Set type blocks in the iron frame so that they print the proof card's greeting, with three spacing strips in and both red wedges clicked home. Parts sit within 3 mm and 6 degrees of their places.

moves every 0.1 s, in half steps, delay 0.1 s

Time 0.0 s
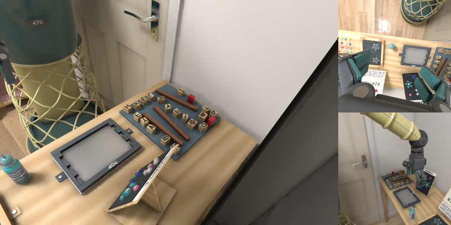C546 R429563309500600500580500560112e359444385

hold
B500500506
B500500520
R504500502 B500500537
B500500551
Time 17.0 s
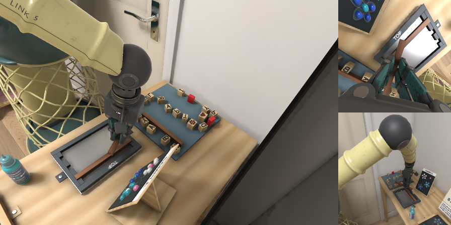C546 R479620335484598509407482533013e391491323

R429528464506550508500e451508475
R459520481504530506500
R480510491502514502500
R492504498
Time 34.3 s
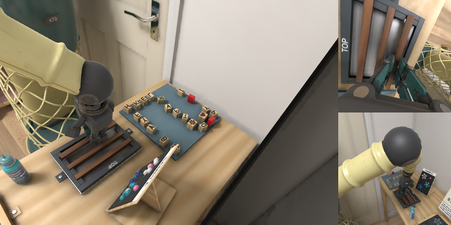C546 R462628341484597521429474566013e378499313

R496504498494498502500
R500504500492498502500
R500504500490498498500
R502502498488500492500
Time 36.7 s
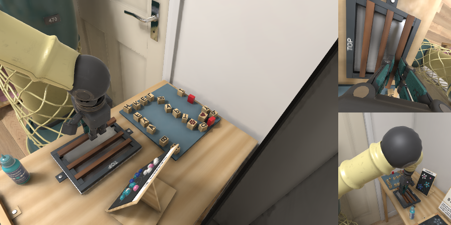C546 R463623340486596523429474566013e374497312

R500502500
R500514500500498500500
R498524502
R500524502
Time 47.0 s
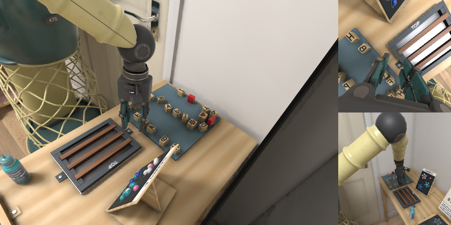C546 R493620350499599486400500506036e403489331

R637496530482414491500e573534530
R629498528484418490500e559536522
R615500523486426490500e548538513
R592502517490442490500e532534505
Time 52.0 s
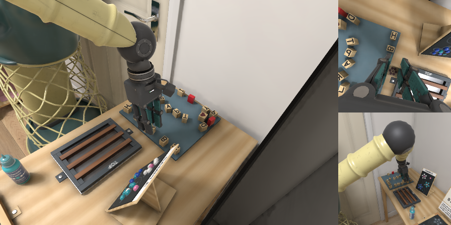C546 R498617343516598487434501424026e392496320

R435516474504504508500
R458514485502502506500
R480506493502502504500
R492502498
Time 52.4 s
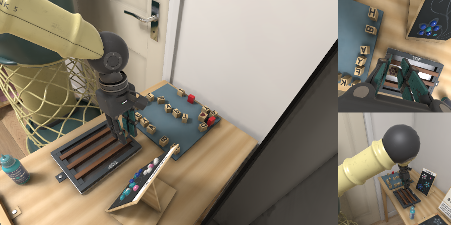C546 R483620337511599490432500427026e380498314

R498500500500500500500
hold
hold
hold
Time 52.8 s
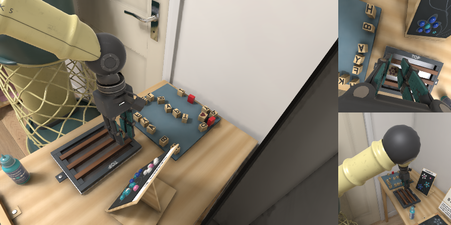C546 R482620337510599490432500427026e380498314

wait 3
R500508502
R498518502
R498520500
R502514498
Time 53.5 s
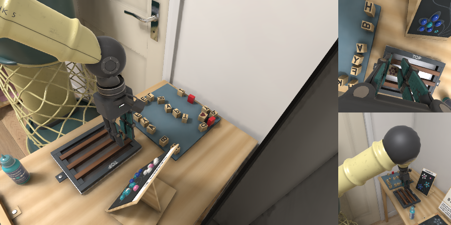C546 R482623337510599490432500427026e381498314

R504506500498500498500
R502502500494500494500
R498504504486500488500e500482510
R496506506483500481500
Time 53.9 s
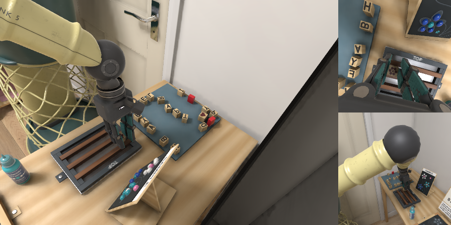C546 R482624337515598486432500427026e382497315

R496508506483500481500
R496508506486500486500
R500508506
R502506506
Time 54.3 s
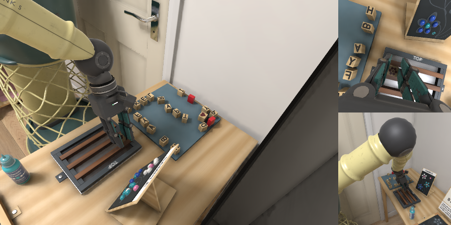C546 R481626338525594477432500427026e383493317

hold
hold
R500500500
hold
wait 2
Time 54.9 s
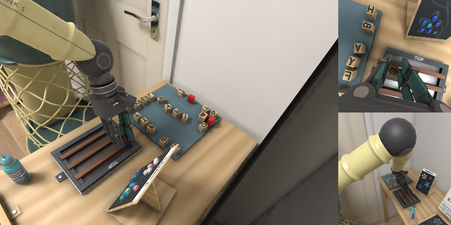C546 R482627339525594477432500427026e384493318

R500498502500500500515
R500500500500500500505
R500500500
hold
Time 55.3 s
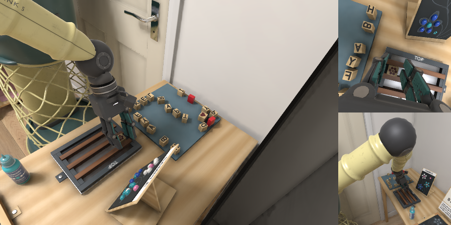C546 R482627339525594477432500427034e384493318

hold
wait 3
R500486500
R502474502
R506468508
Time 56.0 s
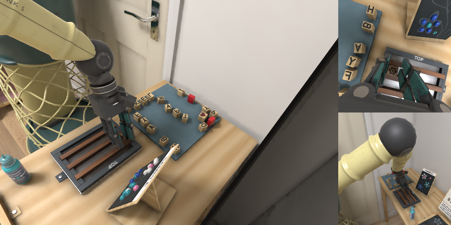C546 R482626339525594477432500427031e383493318

R512470516500504500496
R527480531500508500500
R541490545500510500500e549494527
R546502555500510500500e563500530
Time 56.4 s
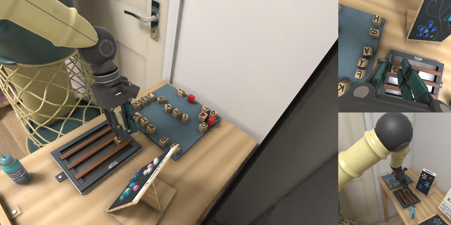C546 R485620342524594476430500429027e385489321

R546510555500510500500e569502534
R543512551500510500500e565504532
R537512545500508500500e555506530
R525508529500506500500e537504519
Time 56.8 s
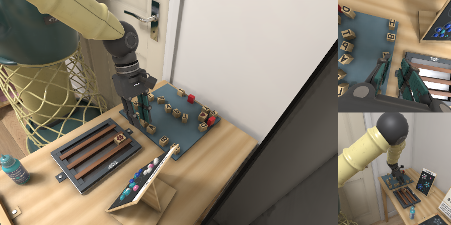C546 R494621354522594474424500435027e399489328

R512504514
R504502504
R502502502
hold
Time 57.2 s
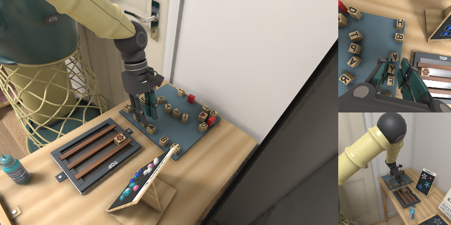C546 R498623358521594474423500437027e404490331

hold
R498498498
hold
hold
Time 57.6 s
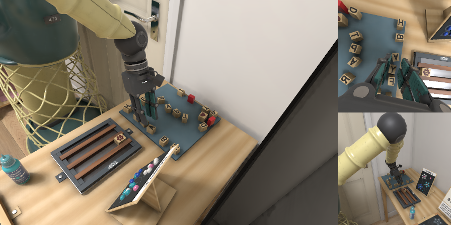C546 R498623358521594474423500437027e404490331

hold
R502504500
R502510500500502500500
R502516500
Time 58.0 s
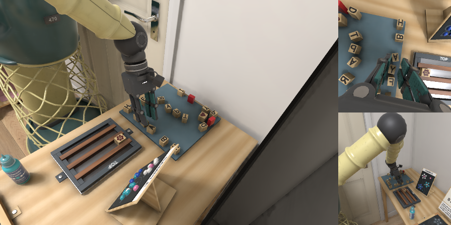C546 R498624358521594474422500437027e405490331

R500518500
R500514500
R500508500
hold
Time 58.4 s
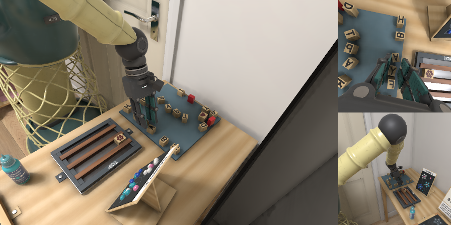C546 R498627357521594474422500437027e407492331

hold
R500500500500500500483
hold
hold
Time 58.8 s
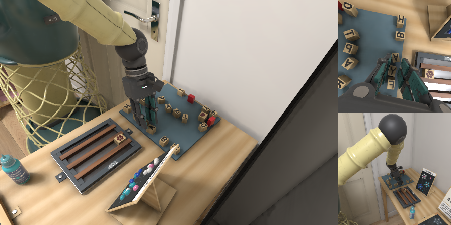C546 R498627357521594474422500437021e407492331

hold
hold
R500500502500500500492
hold
hold
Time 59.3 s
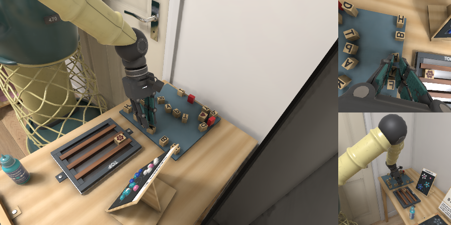C546 R498627357521594474422500437017e407492332

hold
R502472500e484490498
R500446498e470476499
R494444496e464476497
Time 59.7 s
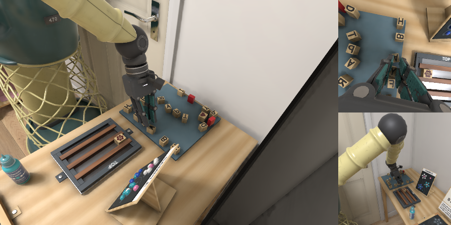C546 R499623357521594474422500437017e406491331

R486462488502498502500
R473480469506494504500
R459488451508492506500
R448492438510492508500e424520444
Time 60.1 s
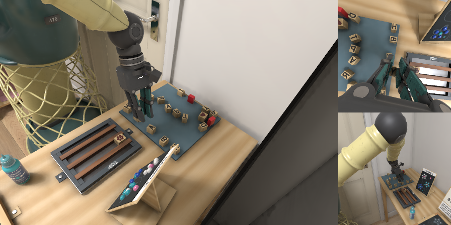C546 R494616353520595477424500435017e397488329

R446496434512492510500e420528442
R446506432512490510500e425532448
R448514436510490510500e433534454
R456518447508492510500e449532463
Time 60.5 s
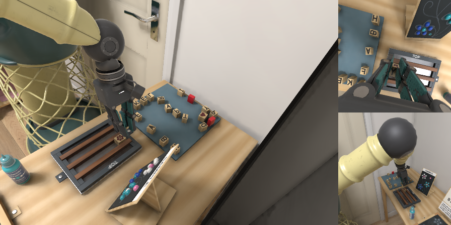C546 R481616337514598487430501429017e376495314

R465520455506494508500e463528473
R479514471e478518483
R490508488502498502500e492510492
Re500502498
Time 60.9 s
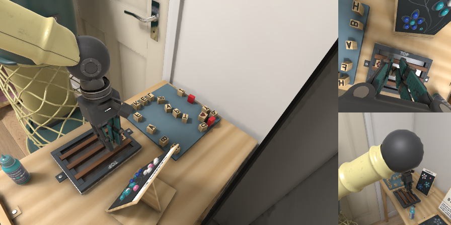C546 R476619330511599491432500427017e370499310

hold
hold
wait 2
R500510500
R500518500
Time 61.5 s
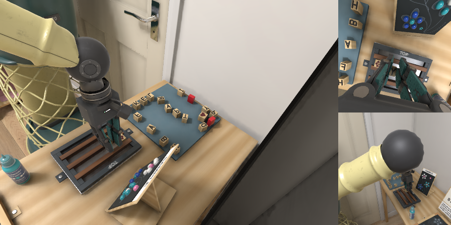C546 R476620330510599491432500427017e371499310

R502518500
R502512498498500500500
R502508498496500498500
R502506500494500494500
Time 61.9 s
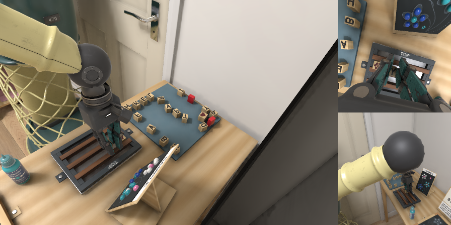C546 R476623329510599490432500427017e372500310

R498506504488500488500e496488506
R494506506482500483500
R496512506482500483500
R498512508486500486500
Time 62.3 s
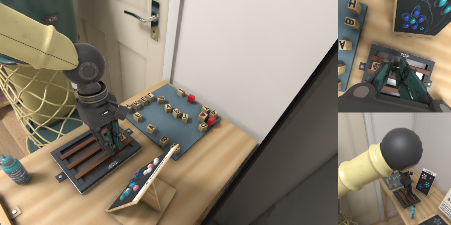C546 R475624330519597482432500427017e372498311

R500508506
R500506504
R500504502
hold
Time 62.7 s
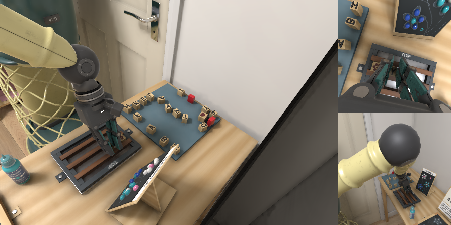C546 R475627331525594477432500427017e374496313

hold
R500500500500500498514
R500498500500500498505
hold
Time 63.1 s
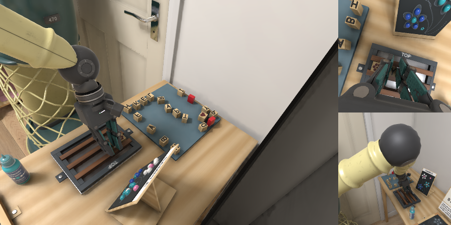C546 R475627331525594477432500427020e373496312

R500496500
R500498500
hold
hold
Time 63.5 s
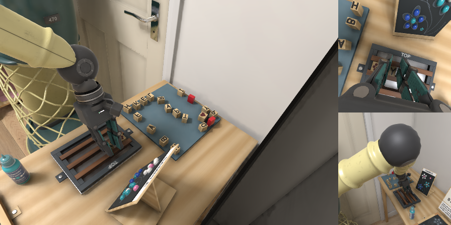C546 R475626331525594477432500427022e373496312

R500486502
R500472502
R506466506500500502500
R514470510502500504505e504490508
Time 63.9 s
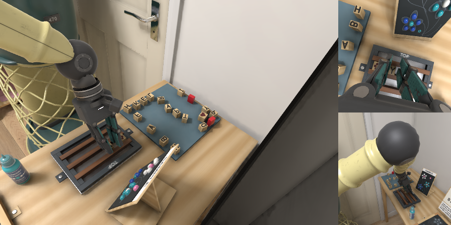C546 R475623331525594477432500427022e372494313

R537480525508502508500e530500509
R559490542512502512500e562508514
R586498561518502517497e595520521
R606504573521504519500e615536523
